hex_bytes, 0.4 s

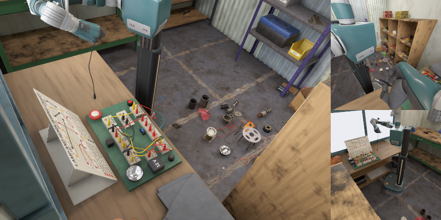R -225 628 966, 6 80 60, 100 -1 -9, 0, tips 18 35 106, 19 56 108, 7 45 63, -10 43 56, -22 42 51. Base. Camera 1791, 10 74 67, 99 -14 0

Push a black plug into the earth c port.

800800800800800800FEF800800800800800800800800800800800800800800800800800800
